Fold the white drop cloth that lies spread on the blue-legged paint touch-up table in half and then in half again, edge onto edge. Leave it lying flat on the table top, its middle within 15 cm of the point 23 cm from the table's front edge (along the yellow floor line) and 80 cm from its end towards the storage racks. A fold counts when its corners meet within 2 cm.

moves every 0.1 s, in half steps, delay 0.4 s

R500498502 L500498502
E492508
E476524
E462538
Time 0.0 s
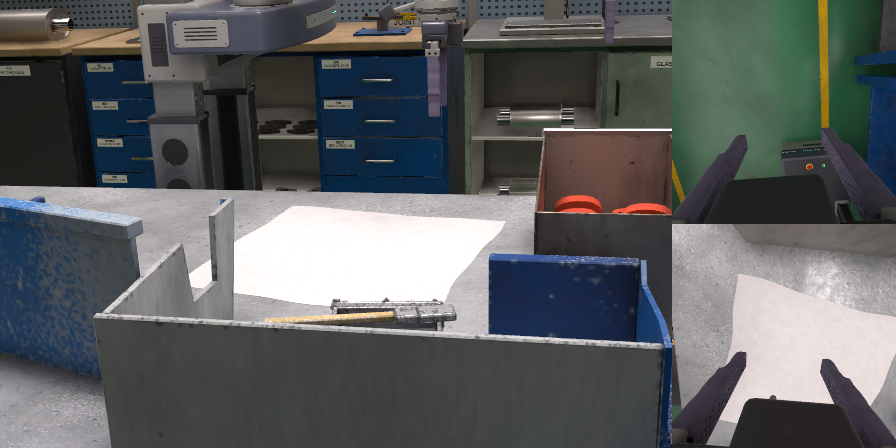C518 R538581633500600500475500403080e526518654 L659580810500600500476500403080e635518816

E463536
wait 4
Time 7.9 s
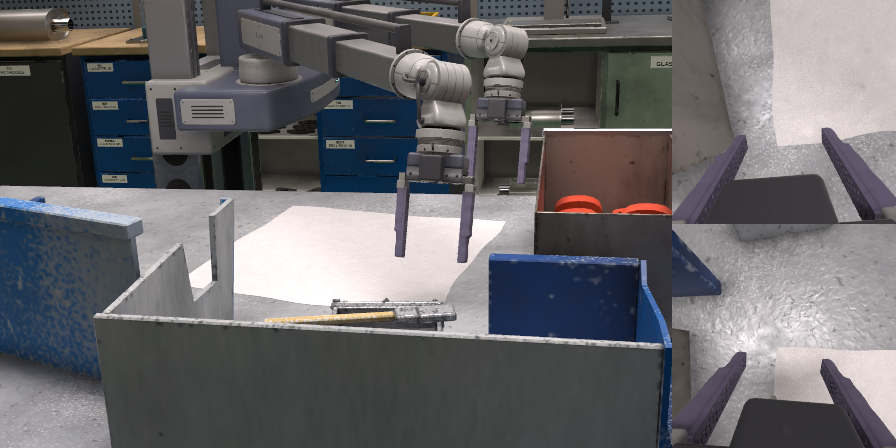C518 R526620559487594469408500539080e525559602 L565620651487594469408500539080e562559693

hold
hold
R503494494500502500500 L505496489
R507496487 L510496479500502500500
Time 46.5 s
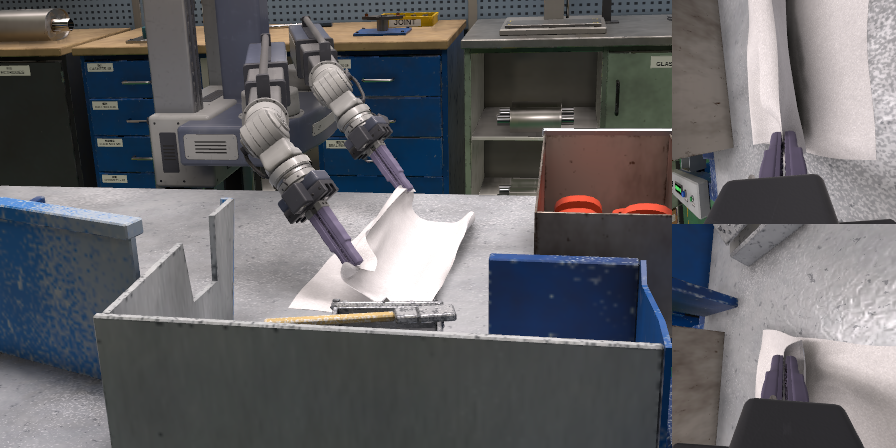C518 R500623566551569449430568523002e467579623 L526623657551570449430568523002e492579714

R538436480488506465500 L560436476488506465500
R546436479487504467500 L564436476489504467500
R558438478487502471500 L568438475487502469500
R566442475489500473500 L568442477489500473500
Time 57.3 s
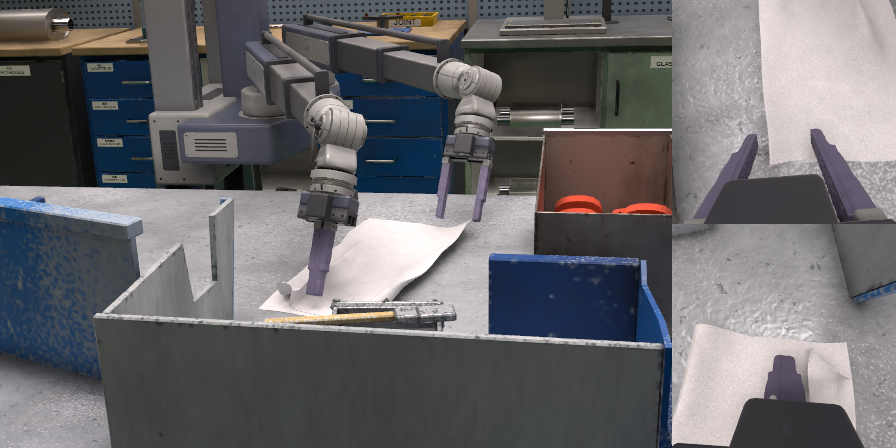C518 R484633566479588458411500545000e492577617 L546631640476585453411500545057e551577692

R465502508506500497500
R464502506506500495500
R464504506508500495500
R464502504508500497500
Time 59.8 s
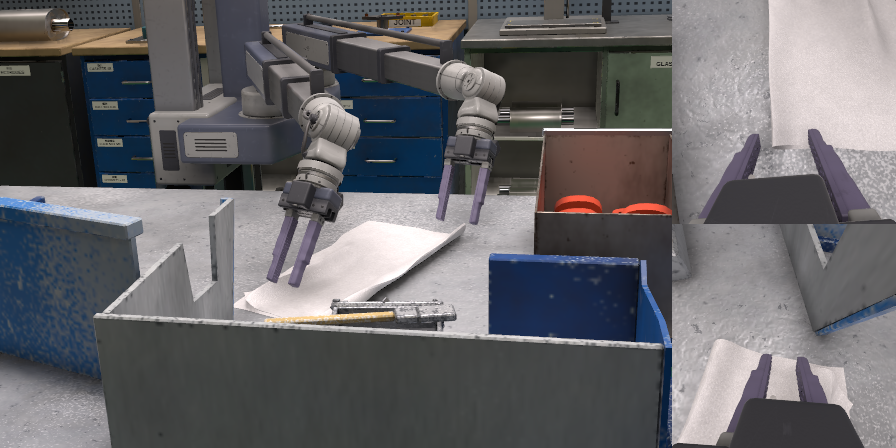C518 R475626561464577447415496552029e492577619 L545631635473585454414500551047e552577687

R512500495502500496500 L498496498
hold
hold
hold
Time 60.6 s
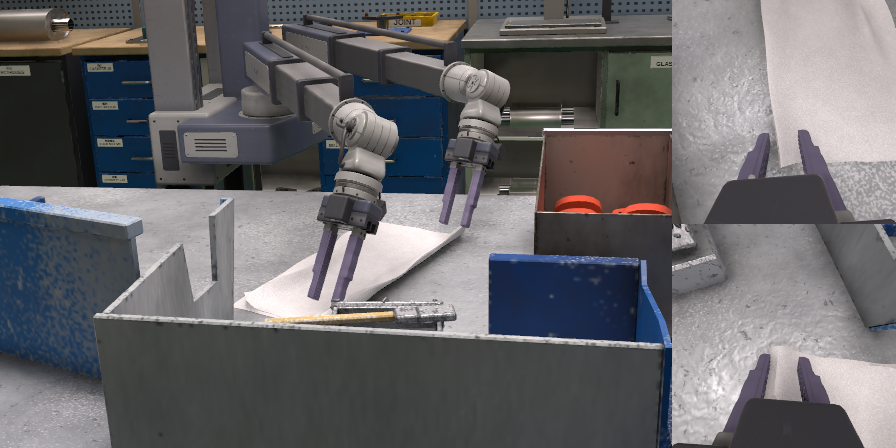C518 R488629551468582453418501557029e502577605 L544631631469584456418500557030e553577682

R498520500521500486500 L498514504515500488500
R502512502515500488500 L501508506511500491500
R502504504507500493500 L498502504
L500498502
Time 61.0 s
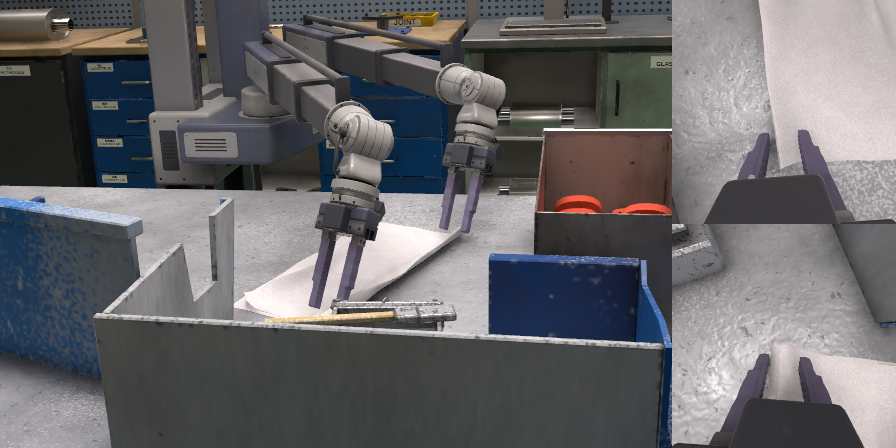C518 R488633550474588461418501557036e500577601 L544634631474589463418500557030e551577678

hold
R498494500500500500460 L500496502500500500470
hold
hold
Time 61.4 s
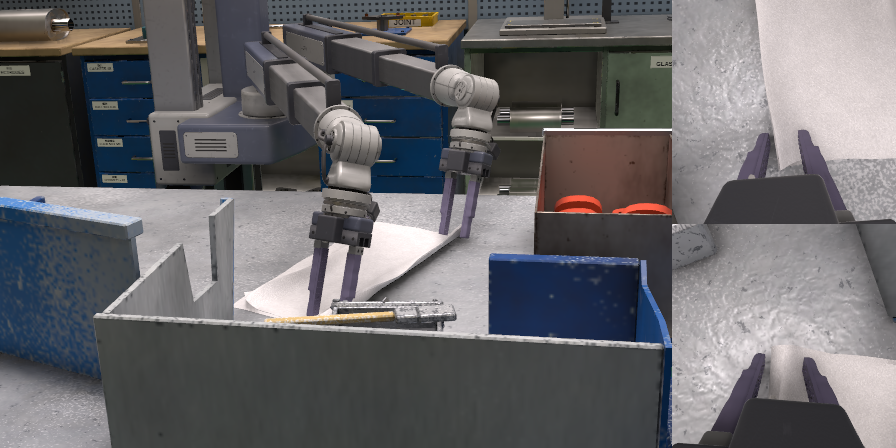C518 R489636551480593469418501557040e496577595 L543636631479593469418500557030e548577674

hold
hold
hold
hold
hold
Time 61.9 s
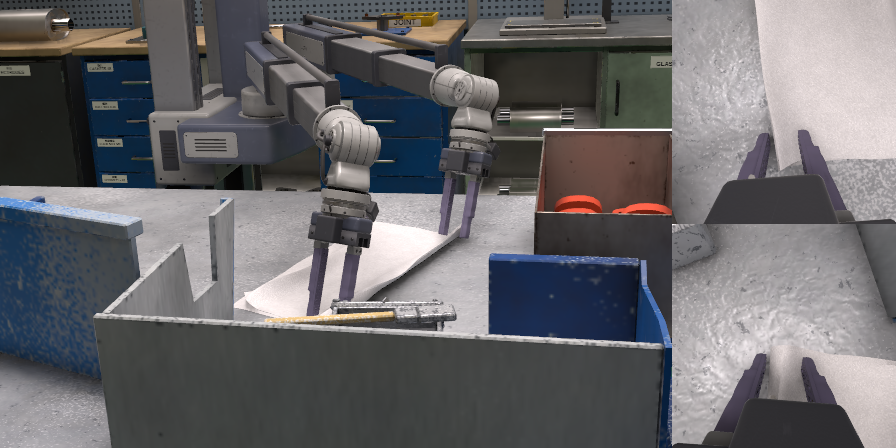C518 R488636550480593470418501557033e496577594 L543636631479593469418500557030e548577674

hold
hold
hold
hold
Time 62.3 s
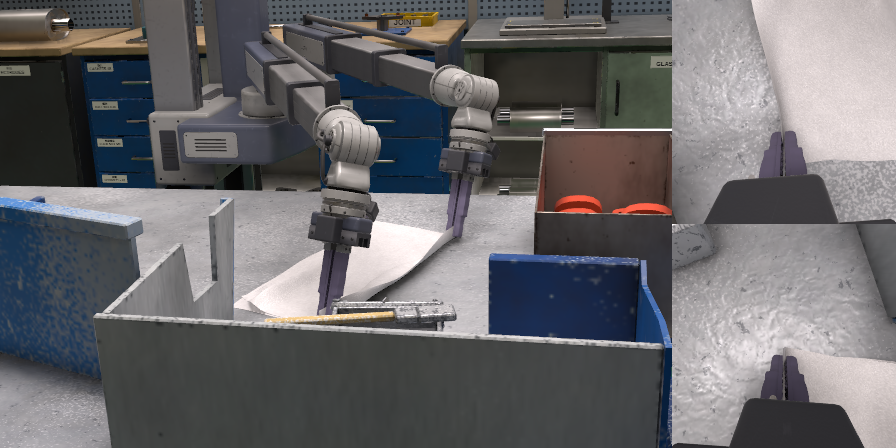C518 R488636550480593470418501557002e496577594 L543636631479593469418500557002e548577674

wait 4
R502494502493500491500 L502496498493500489500
R502492504484500479500 L502494498485500475500
R498486504479500472500 L498490502481500468500
R500482504479500470500 L500484504481500468500
R500478504479498470500 L500480504481500468500
R500474504479498470500 L500476504481500468500
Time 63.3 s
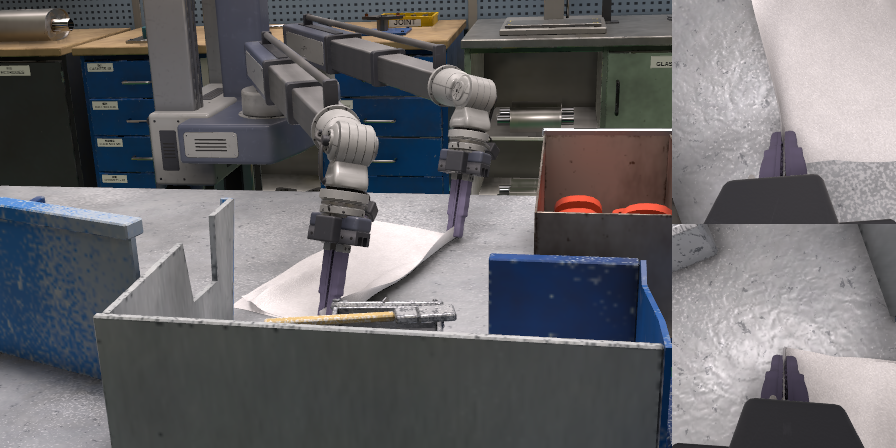C518 R489636550483593467418506557002e495577595 L544636631483593466418506557002e547577675

R501470506479500470500 L499472506481498468500
R501466506479500470500 L501466506481498468500
R501462506479500470500 L499462506481500468500
R499458508479500470500 L501458508481500468500
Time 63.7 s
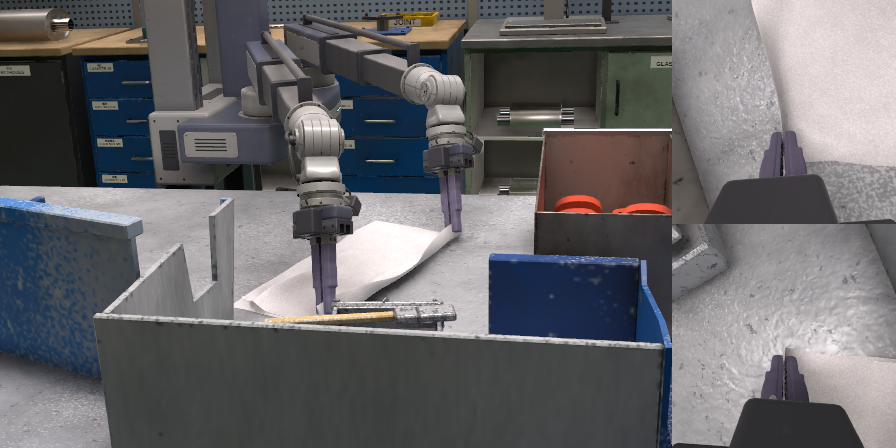C518 R489633551502589454421530554002e485577604 L543633631503589455423531555002e535577683

R499454512479500470500 L501454512481500468500
R500448516479498470500 L500448518481498466500
R500444522479498470500 L500446524481498468500
R501440528479500468500 L497442528481500468500
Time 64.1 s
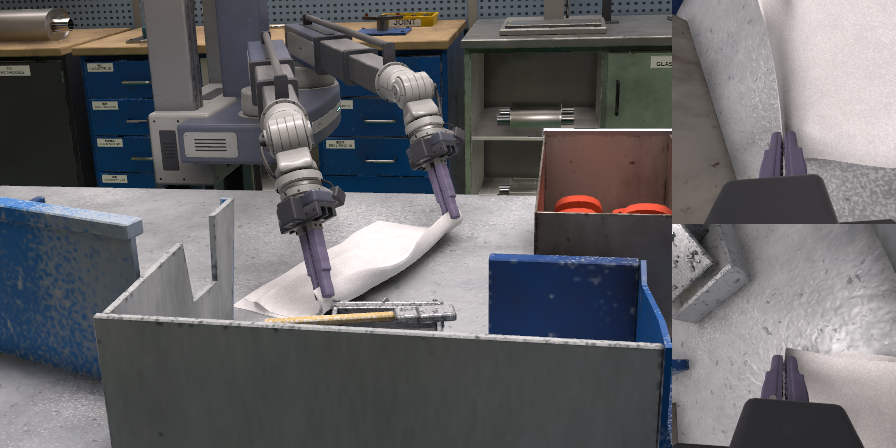C518 R488628552520579442430553549002e475577612 L543627632522580444432554549002e524577691

R499438534479500468500 L497440534481500468500
R500434538479498470500 L498436540481500468500
R500432544479498470500 L497434547481498468500
R499430550479500470500 L497430553481498468500
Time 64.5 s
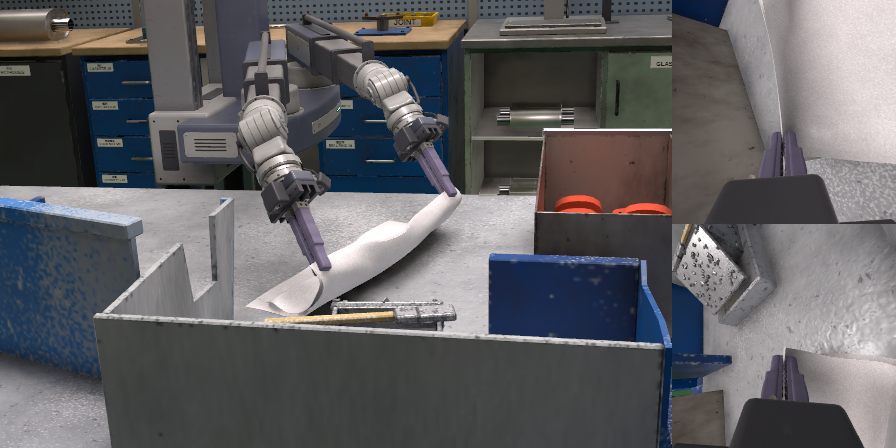C518 R488618555535564432443572539002e466577622 L543618636539564435446574540002e514577700

R498426559479500470500 L496428561481498468500
R499426566479498470500 L497428569481500468500
R499430574481498472500 L496432577483498472500
R500438578483498476500 L494438581483498474500
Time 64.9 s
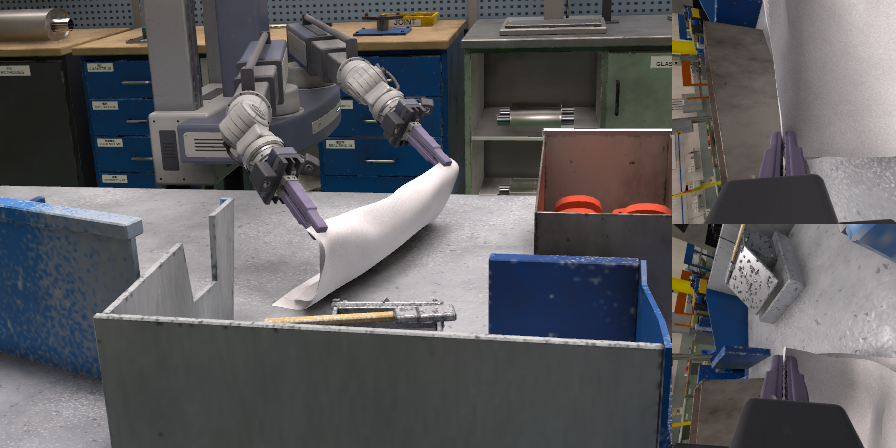C518 R488606563548545425460588528002e459577634 L542606644552545428464588530002e506577712

R500444582486498479500 L494444585486498477500
R498450585486496481500 L495450589488498479500
R501456588488496483500 L495458591490498483500
R501464586491498487500 L495466589493498487500
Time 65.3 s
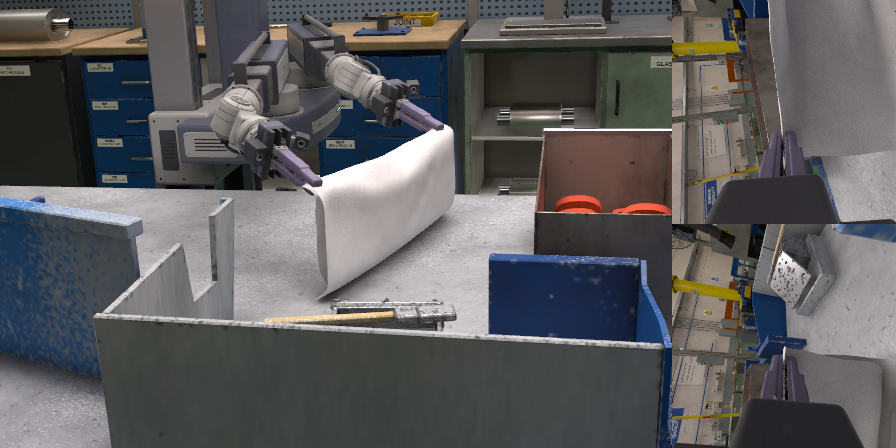C518 R488593577555525420479597515002e455577650 L541593658560525424484597519002e500577728

R501474572493498491500 L496476577493498491500
R499484554 L498484557495498494500
R501490528 L499490530
R501494512500500498500 L501496512
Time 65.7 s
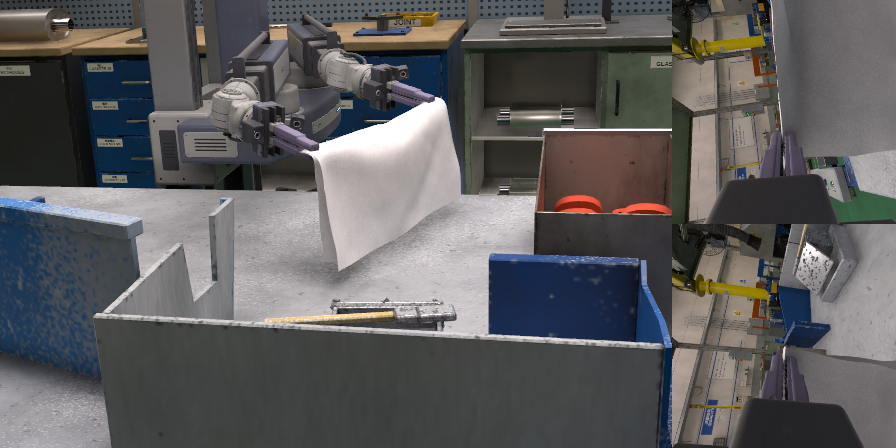C518 R487585594559511420491599507002e452577667 L539584675563511423497599511002e497577746

hold
hold
hold
hold
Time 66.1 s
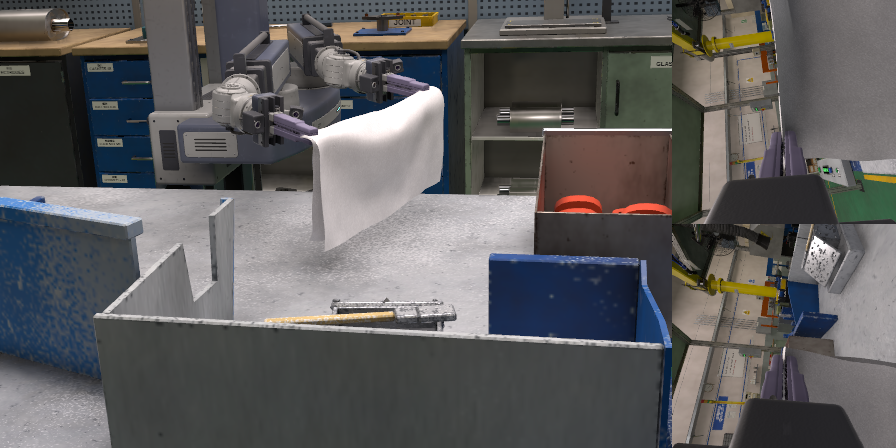C518 R487582603560507420494600504002e451577678 L538582685564507423500600509002e495577758

hold
L504498502
hold
hold
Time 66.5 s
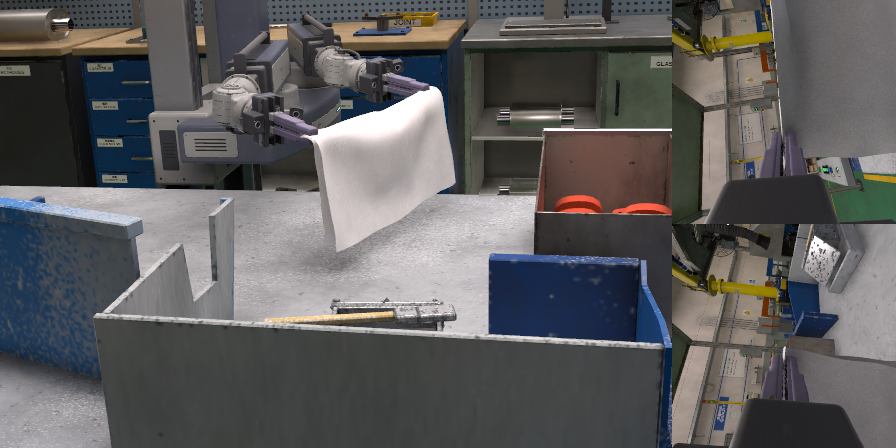C518 R487582603560507420495600504002e452577678 L539582685564507424500600509002e495577758

hold
hold
hold
hold
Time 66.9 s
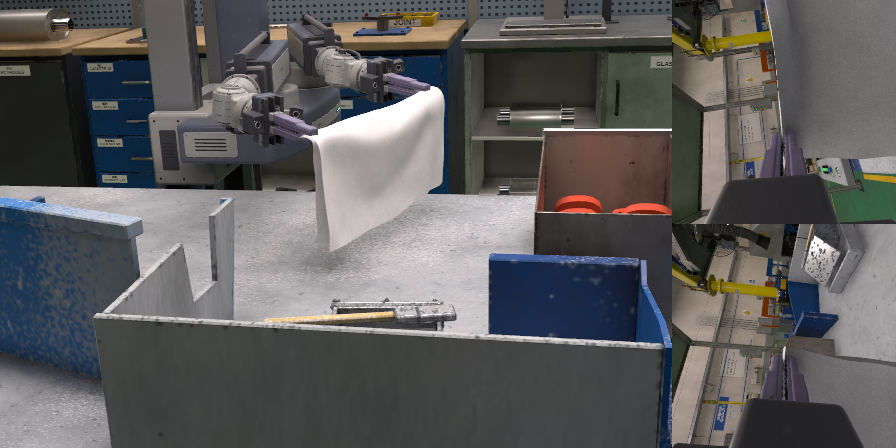C518 R487582603560507420495600504002e452577678 L539582685564507424500600509002e495577758

hold
hold
hold
hold
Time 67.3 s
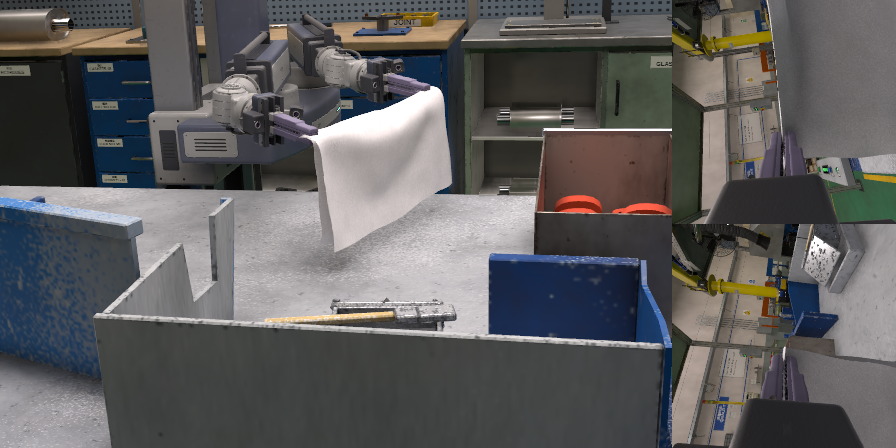C518 R487582603560507420495600504002e452577678 L539582685564507424500600509002e495577758

hold
hold
hold
hold
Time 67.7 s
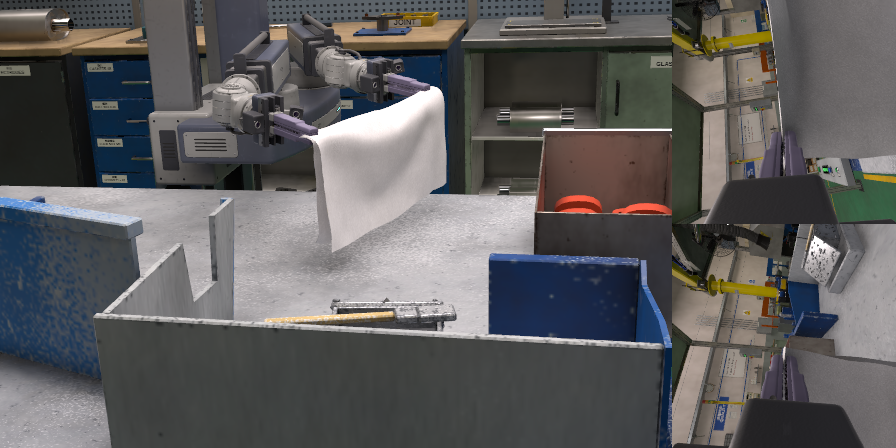C518 R487582603560507420495600504002e452577678 L539582685564507423500600509002e495577758

hold
hold
hold
hold
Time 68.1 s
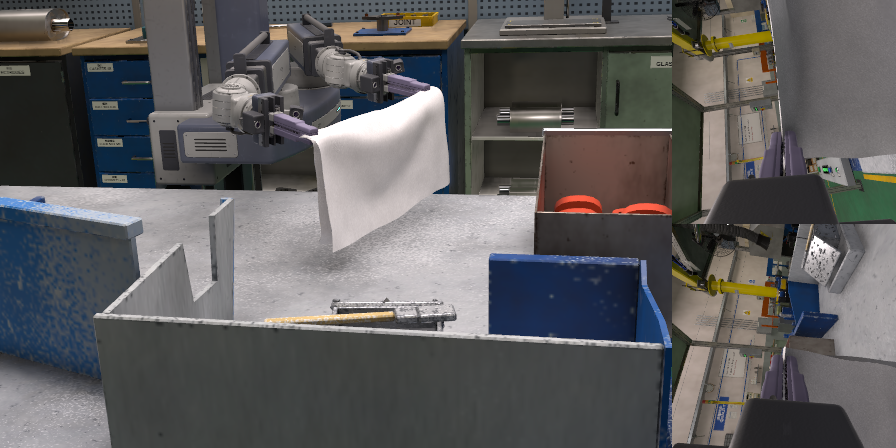C518 R487582603560507420495600504002e452577678 L539582685564507423500600509002e495577758

hold
hold
R504500500500500502500 L504500502500500500500
R521518488505500510500 L523518492505500508500
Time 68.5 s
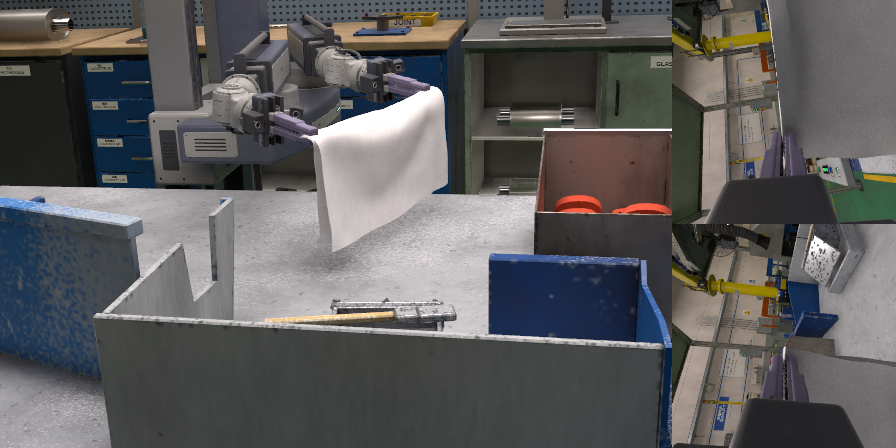C518 R487582603560507420495600504002e452577678 L539582685564507423500600509002e495577758

R540536474510500517500 L542538480510500517500
R553544465512500519500 L555546470510500521500
R557544464512500519500 L559544468510500521500
R559540466512500519500 L559542466510500519500
R559540466512500519500 L559540466510500519500
R557540466512500519500 L557542466510500519500
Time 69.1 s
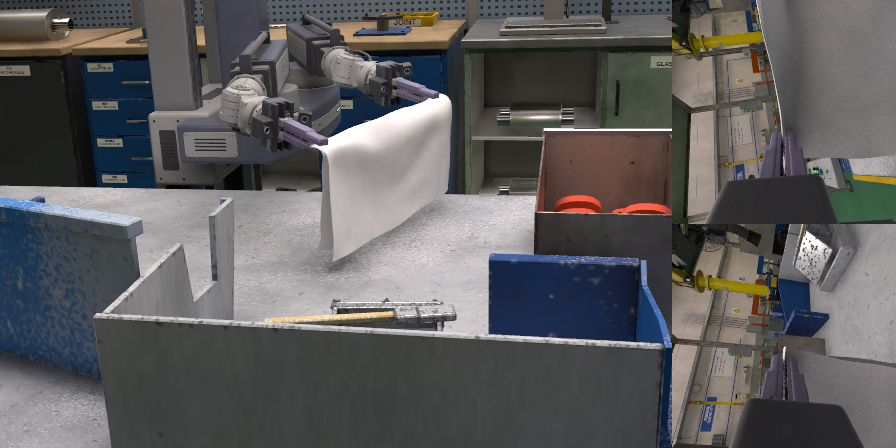C518 R492587600559515420487599509002e455577676 L544587683563515424493599513002e499577756

R555540466512500519500 L555542468512500519500
R555542468512500521500 L553544469512500521500
R553542469514500521500 L551544471512500523500
R546538473512500519500 L546540473510500521500
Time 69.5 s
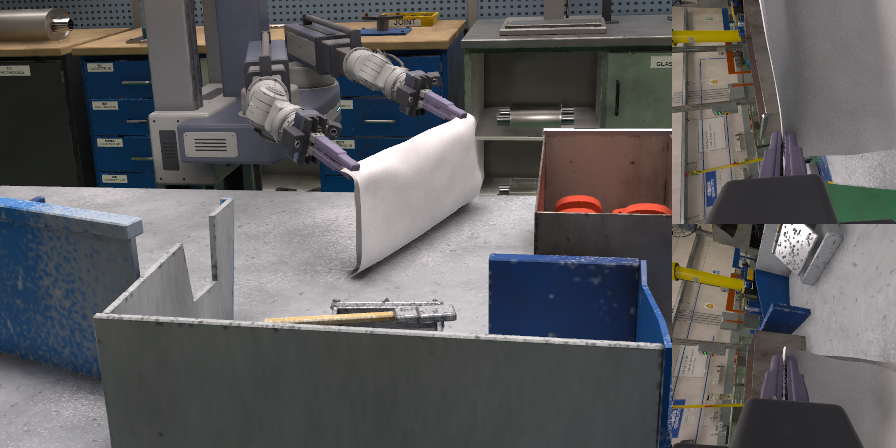C518 R503596592556528422475595517002e465577667 L556595675560528425479596520002e510577747

R534530481510500515500 L536532480510500517500
R519516490505500510500 L519518490
hold
hold
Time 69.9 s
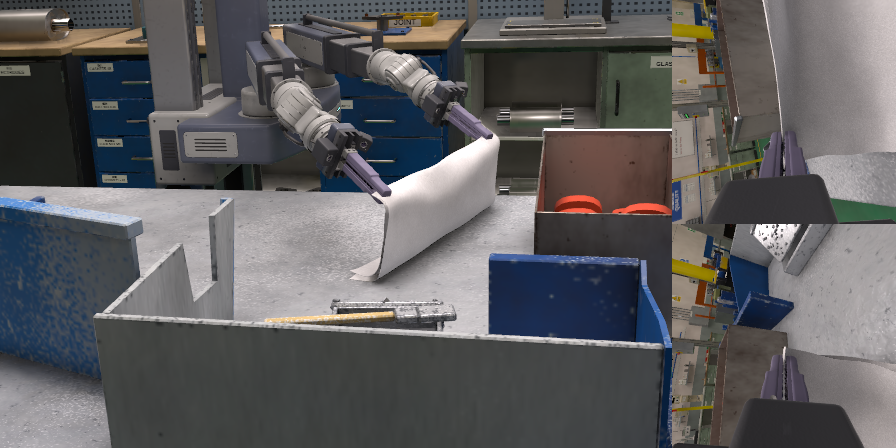C518 R514604585551542425462589525002e477577658 L566604669555542428466590527002e522577738

R500498504500500500500 L500498502
R500498502
hold
hold
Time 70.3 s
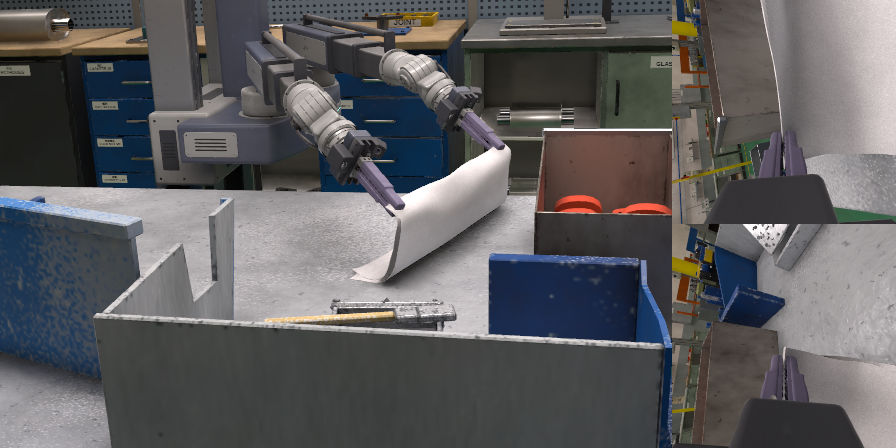C518 R517608583549548427457586527002e482577654 L570608667552548430461587530002e528577734

hold
R500498502
hold
R500498502500500500500
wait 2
R510520503507500511500 L510520503505500512500
R519542504514500523500 L517542506512498523500
R513552509517500528500 L513554511515500531500
R496550517519500530500 L498554516517500530500
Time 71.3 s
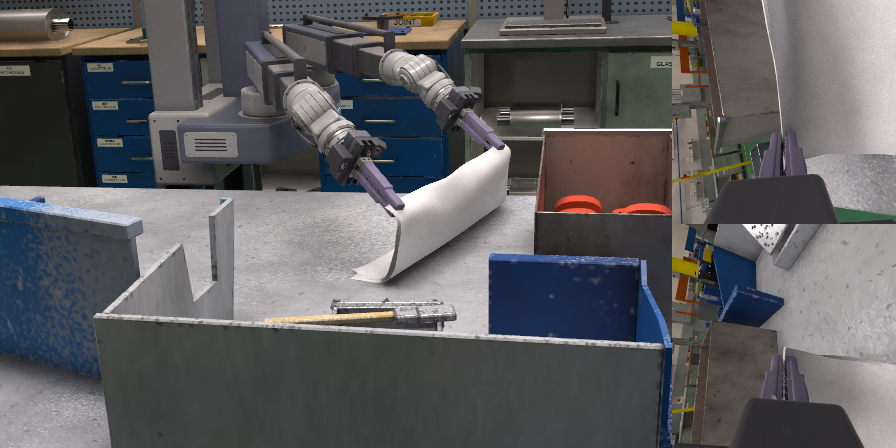C518 R517608583548548427457586528002e482577654 L570608666552548430461587530002e528577734

R480548526519500530500 L480550524517500530500
R471546529519502530500 L469546529517500530500
R467542527519502528500 L465542530515500531500
R466538525519500528500 L467540527517500532500
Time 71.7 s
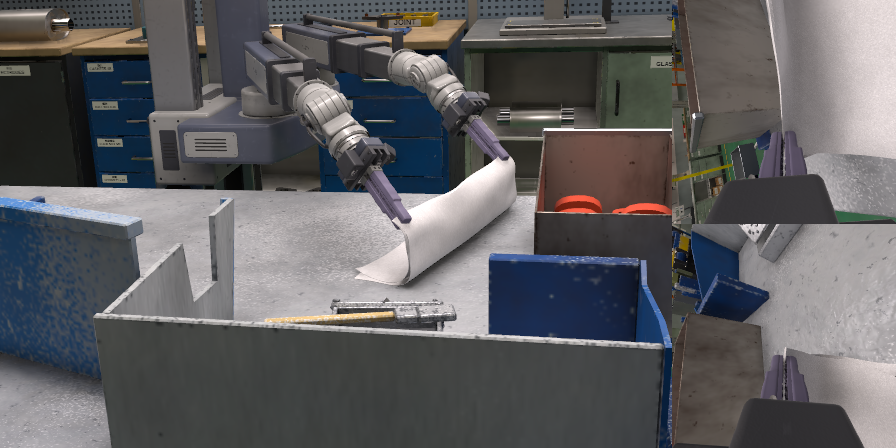C518 R519615584542559431447578534002e487577652 L572614667546559433450579535002e533577732

R470536521519500530500 L470538521517500532500
R474532519519500530500 L474534519517500530500
R476528517519500530500 L476528517517500530500
R478524516519500528500 L478524516515500531500
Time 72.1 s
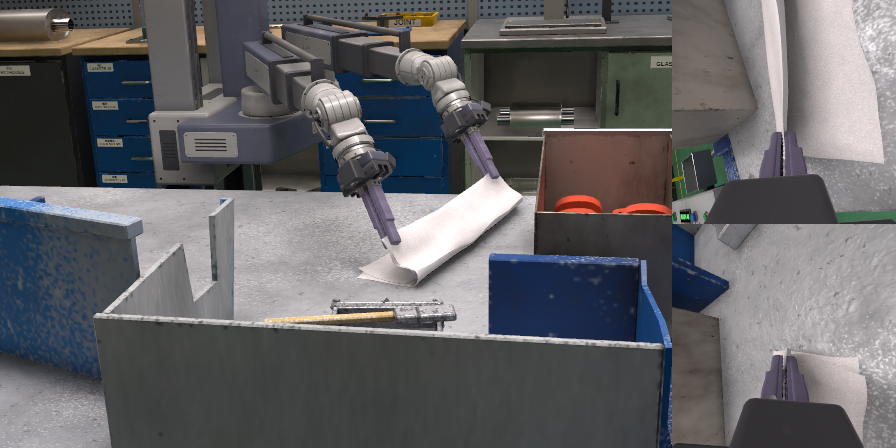C518 R514624589528574439433561543002e490577651 L567624672532574441435563543002e536577732

R483516512515500525500 L483518514513500525500
R489510509512500519500 L489512509510500519500
hold
hold
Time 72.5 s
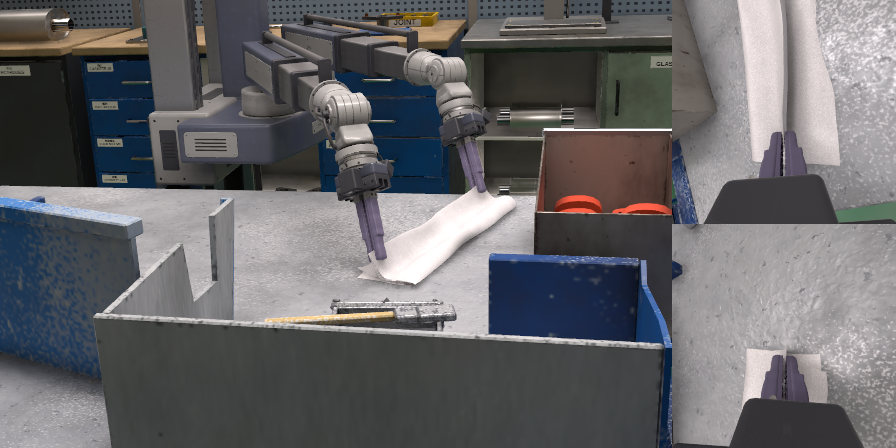C518 R508631593512586450423540549002e494577649 L561631676515585450424542549002e541577730

R498498502
hold
hold
hold
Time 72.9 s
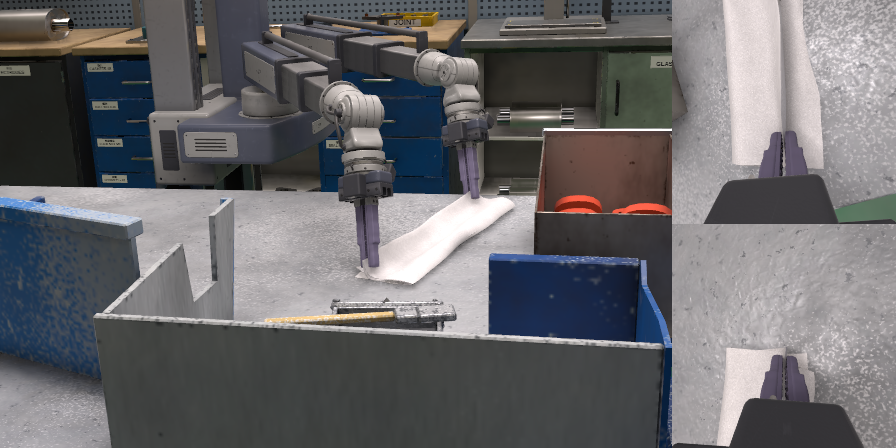C518 R506634594501590457418525552003e498577646 L558634678503590456419528552003e545577728

R501498506500500502500 L497500508502500502500
R501498510502498504540 L495500515502500504540
R503498510502498504540 L497500512502500504540
R503498506500500502540 L501498506500500502540
R500496502500500502540 L500498502500500500540
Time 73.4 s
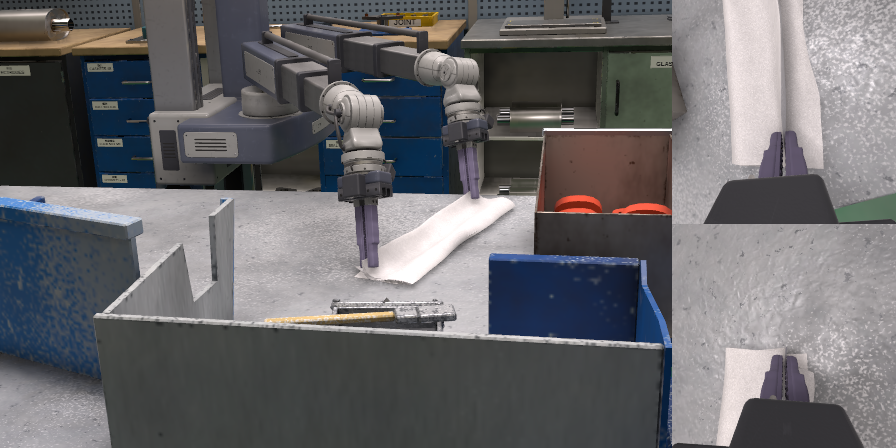C518 R506634594501590457418525552003e498577645 L558634678503590456419528552003e545577728

R500496502500500500540 L500498502500500500538
R500496502500500500533
hold
hold
